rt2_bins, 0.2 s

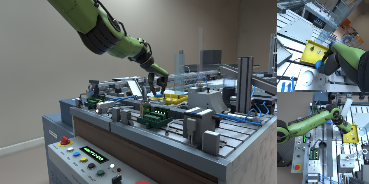R 543 -530 845, 0 -1 -100, 46 -89 1, 12, tips 16 29 124, 15 66 125, 6 45 63, -10 43 56. Camera -303 -473 980, 99 4 -15, 4 -100 -3

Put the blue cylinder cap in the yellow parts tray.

0 137 123 128 127 127 134 255 128 128 128 128 128 128 128 128 128 128 128 128
